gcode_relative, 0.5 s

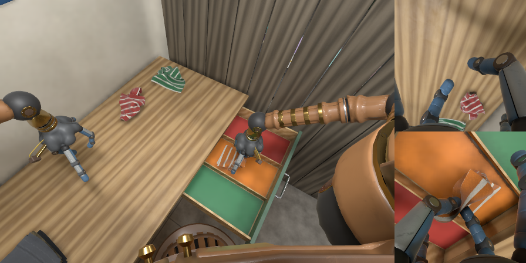R 472 -367 831, 0 0 -100, 75 66 0, 2, tips 0 -10 178, 115 0 177, 0 11 177, -116 0 177. L 581 341 1040, 4 -8 -100, -21 98 -8, 44, tips 0 32 179, 146 0 157, 0 -31 179, -146 0 157. Base. Head -15 57. Camera 104 -18 1737, 52 -14 -84, -26 -97 0

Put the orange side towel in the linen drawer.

T1 G91 G1 X-16.4 Y-14.7 Z-21.3 A0.0 B0.0 C0.0 S0.0
T2 G91 G1 X0.0 Y0.0 Z0.0 A0.0 B0.0 C0.0 S44.0
